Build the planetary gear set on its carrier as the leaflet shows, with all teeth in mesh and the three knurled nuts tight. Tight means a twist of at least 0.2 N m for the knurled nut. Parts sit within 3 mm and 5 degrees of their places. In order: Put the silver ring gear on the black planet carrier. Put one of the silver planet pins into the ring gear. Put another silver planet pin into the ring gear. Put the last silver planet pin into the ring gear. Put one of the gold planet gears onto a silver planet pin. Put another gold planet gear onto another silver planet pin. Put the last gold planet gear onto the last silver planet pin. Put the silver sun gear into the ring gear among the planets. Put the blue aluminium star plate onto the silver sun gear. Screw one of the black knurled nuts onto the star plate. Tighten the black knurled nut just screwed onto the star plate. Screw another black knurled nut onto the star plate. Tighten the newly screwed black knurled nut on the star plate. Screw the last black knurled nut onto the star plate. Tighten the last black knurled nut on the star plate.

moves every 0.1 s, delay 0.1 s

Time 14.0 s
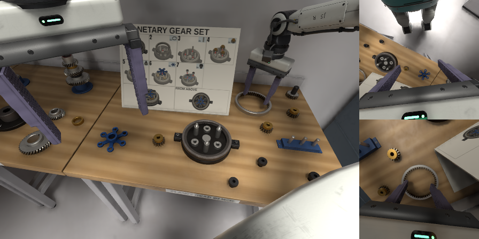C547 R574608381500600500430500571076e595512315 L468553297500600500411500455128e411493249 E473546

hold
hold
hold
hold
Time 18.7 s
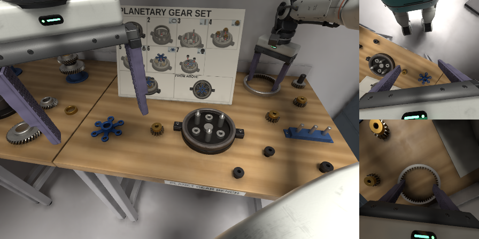C547 R583602395500600500434499575094e585519321 L468553297500600500411500455128e411493249 E473546

R495470477500504500500
R492472463500504500500
R487477457500504500500
R484481455500505500500
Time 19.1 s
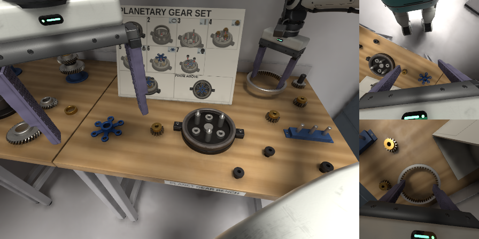C547 R581592385500600501438500578094e595509313 L468553297500600500411500455128e411493249 E473546

R480484456499505500500
R476485457499505501500
R473487458499505501500
R470488460499505500500
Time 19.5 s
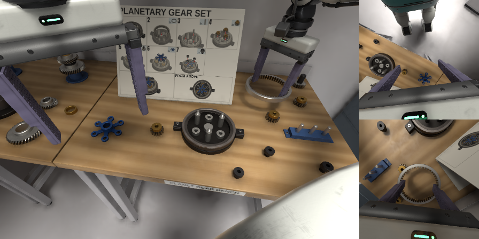C547 R572585366500600501444499583094e606502300 L468553297500600500411500455128e411493249 E473546

R466490462499504500500
R463491465499504500500
R461492468499505501500
R459493471499505501500
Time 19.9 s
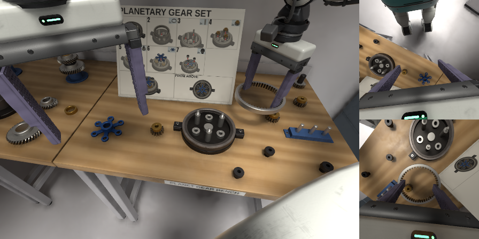C547 R558582349501600501450500587094e607497295 L468553297500600500411500455128e411493249 E473546

R456495475499505500500
R453497478500504500500
R452500482500504501500e470486513
R454502485499505501500e474498519
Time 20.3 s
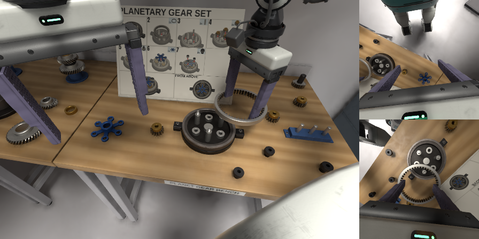C547 R540580338501600501457500590094e597488297 L468553297500600500411500455128e411493249 E473546

R462506490499505501500e479506520
R472508495500504501500e484508517
R484505499e492506510
hold
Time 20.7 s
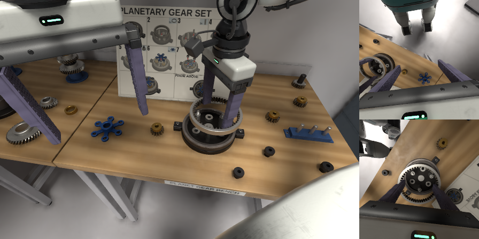C547 R524583333501600500463500593094e587489305 L468553297500600500411500455128e411493249 E473546

hold
hold
hold
hold
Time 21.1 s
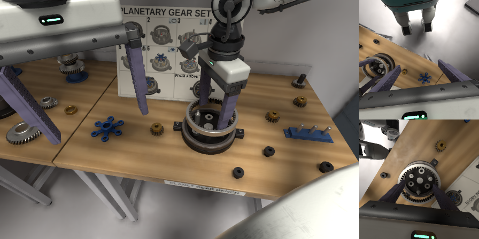C547 R522584333500600500463500593094e587489306 L468553297500600500411500455128e411493249 E473546

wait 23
R499501501
R498506502e500507506
R499511501e502512509
R500514500500501500500e502511507
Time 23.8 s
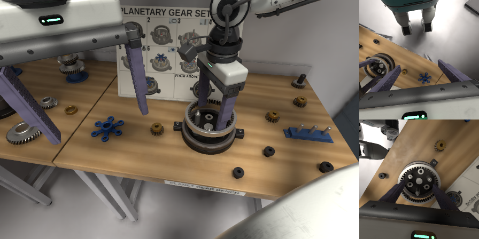C547 R522586334500600500463500593094e587491307 L468553297500600500411500455128e411493249 E473546

R500514500
R500512500
R500509499
R500506499
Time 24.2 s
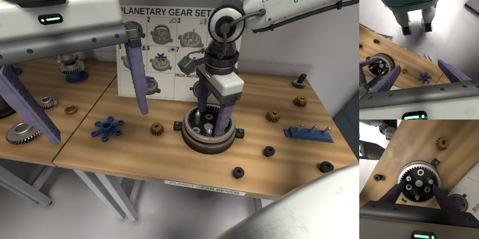C547 R522593334500600500464500593094e586494310 L468553297500600500411500455128e411493249 E473546

R500504500
R500503500
hold
hold
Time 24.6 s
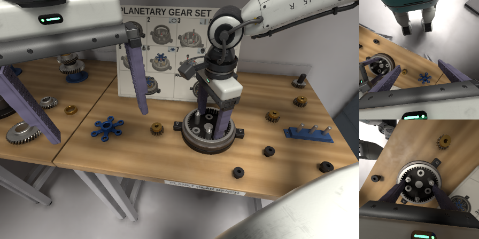C547 R522595334500600501464500593094e585495311 L468553297500600500411500455128e411493249 E473546

hold
R500499499500500500490
R500499499500500500490
R500499499499500500490
hold
R500499500
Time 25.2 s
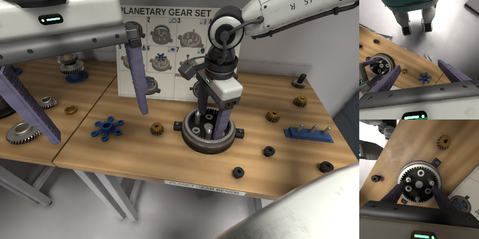C547 R522595334500600500464500593084e586495311 L468553297500600500411500455128e411493249 E473546

R500500500500500500503
hold
hold
hold
hold
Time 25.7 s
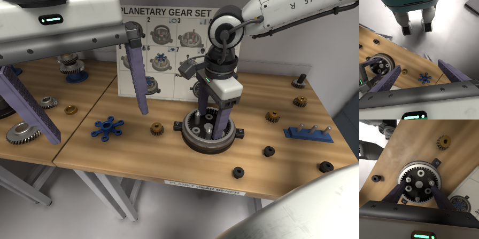C547 R522595334500600500464500593087e586495311 L468553297500600500411500455128e411493249 E473546

hold
R500487500
R502474500
R511469500
R524471499500500500460
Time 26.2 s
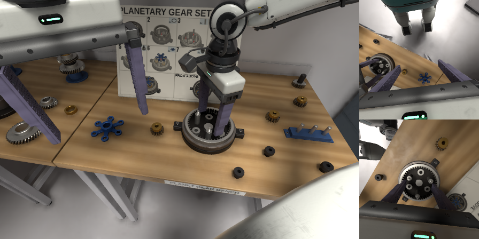C547 R522589334500600500464500593087e587494309 L468553297500600500411500455128e411493249 E473546

R538480498500500499460
R547490498500500499460
R550497498
R551501498499500499460e544541480
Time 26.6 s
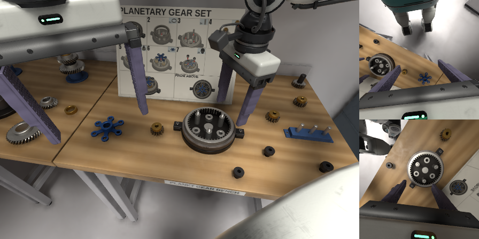C547 R537580333499600501464499593079e604497300 L468553297500600500411500455128e411493249 E473546

R551502498499500499468
R549503498
R540504498500500498500
R529504498e505572499
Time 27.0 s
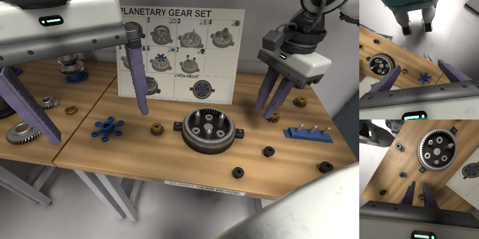C547 R559580333498600500464499593026e622523291 L468553297500600500411500455128e411493249 E473546

R525504498e500549497
R527505498e504522489
R527504498e508507484
R527504499e509501482
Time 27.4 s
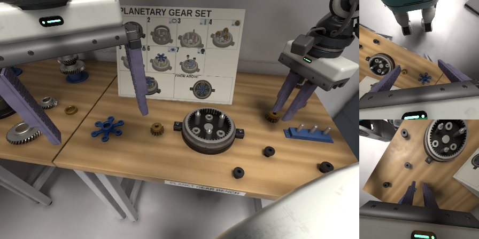C547 R570582332498600500464499593026e624547288 L468553297500600500411500455128e411493249 E473546

R527504499e508501482
R526505499e506502484
R525507499e506505483
R523509499e505506484
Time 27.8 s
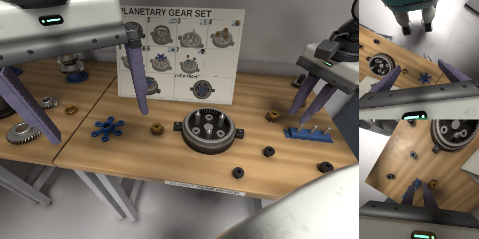C547 R582584331499600500464500593026e627549280 L468553297500600500411500455128e411493249 E473546

R514506500
R505502500
hold
hold
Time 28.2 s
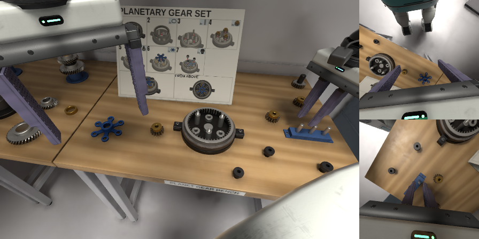C547 R588586331500600500464500593026e629551276 L468553297500600500411500455128e411493249 E473546

R499507500
R499515500
R500517500
R500514500
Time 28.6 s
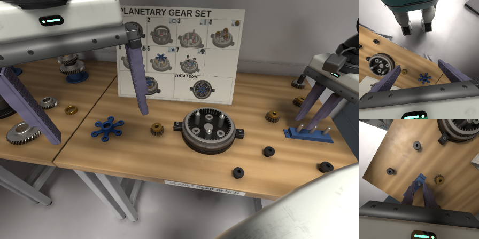C547 R588590331500600500464500593026e629551275 L468553297500600500411500455128e411493249 E473546

R499508500
R500503500
hold
R500500500500500500474
hold
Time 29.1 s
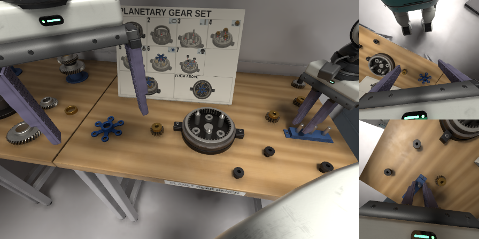C547 R588594331500600500464500593026e629553274 L468553297500600500411500455128e411493249 E473546

hold
hold
hold
hold
hold
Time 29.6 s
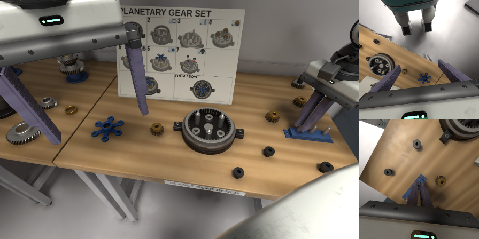C547 R588594331500600500464500593009e629552274 L468553297500600500411500455128e411493249 E473546

hold
R500494500
R500488500
R500485500
R497484500
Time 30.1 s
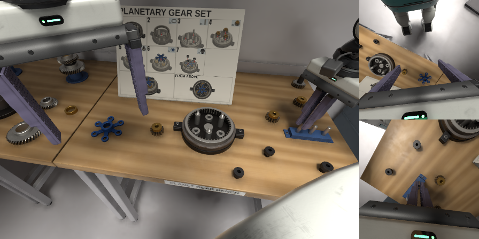C547 R588591331500600500464500593009e629552275 L468553297500600500411500455128e411493249 E473546

R483482499
R466481498
R456485497
R452491497
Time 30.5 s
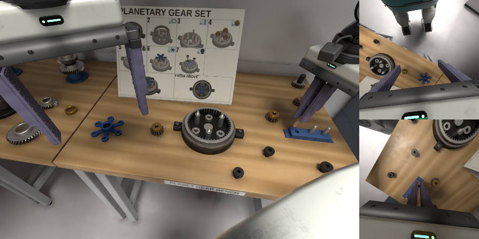C547 R581583331501600500464500593009e627546281 L468553297500600500411500455128e411493249 E473546

R450495497
R449497497
R449498496
R449499496e475468528
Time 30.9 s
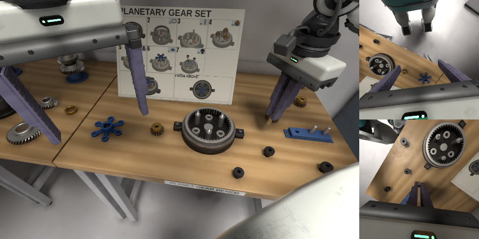C547 R559580329501600500464500593009e622531293 L468553297500600500411500455128e411493249 E473546

R450501497e471472528
R451503497
R460505498
R471506498e480481511
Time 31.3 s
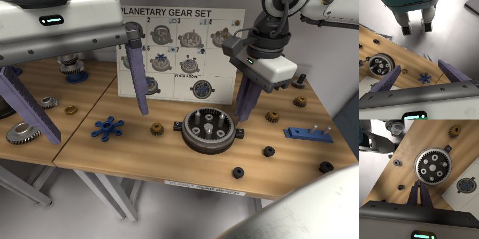C547 R537580328501600500464500593009e608516306 L468553297500600500411500455128e411493249 E473546

R484504499e488488505
Re497496501
hold
hold
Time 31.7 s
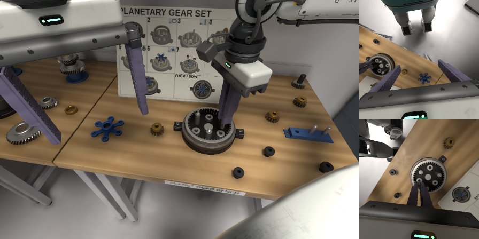C547 R530582327500600500464500593009e602511309 L468553297500600500411500455128e411493249 E473546

hold
hold
R500500501
hold
R500500501
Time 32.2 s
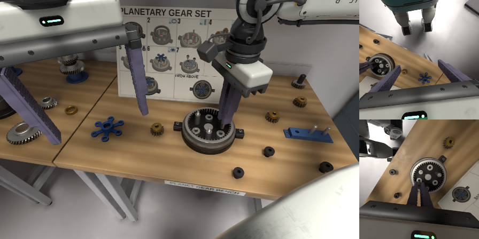C547 R530582327500600500464500593009e602511309 L468553297500600500411500455128e411493249 E473546

hold
hold
hold
R501504499
R501509499
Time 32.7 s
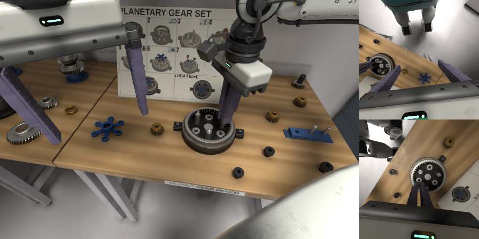C547 R530582328500600500464500593009e602511309 L468553297500600500411500455128e411493249 E473546

R500512499
R500513500
R500512500
R500510500
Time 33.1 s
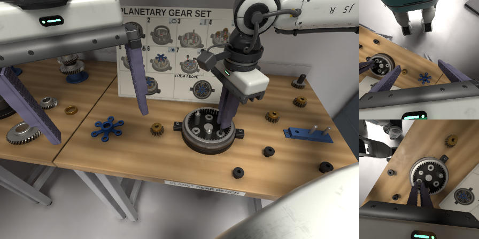C547 R530587327500600500464500593009e602512309 L468553297500600500411500455128e411493249 E473546

R500509500e500497499
R500508500e498495499
R500504500e498497500
hold
